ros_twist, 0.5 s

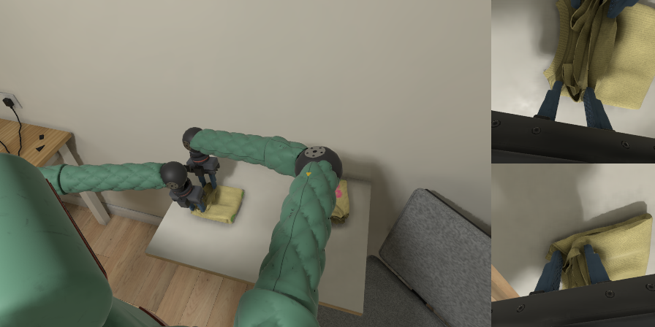R 731 198 33, -12 -20 -97, 10 -98 18, 33. L 617 188 35, 16 -16 -97, 10 -98 18, 34. Base. Camera 47 -284 1017, 62 29 -73, 38 -92 -4

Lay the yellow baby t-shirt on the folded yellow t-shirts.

right_twist: {linear: {x: -0.002, y: 0.016, z: 0.002}, angular: {x: 0.16, y: 0.01, z: 0.00}}
right_gripper: {position: 0.048}
left_twist: {linear: {x: -0.001, y: 0.015, z: 0.001}, angular: {x: 0.16, y: 0.02, z: 0.02}}
left_gripper: {position: 0.048}
cmd_vel: {linear: {x: 0.000, y: 0.000}, angular: {z: 0.000}}
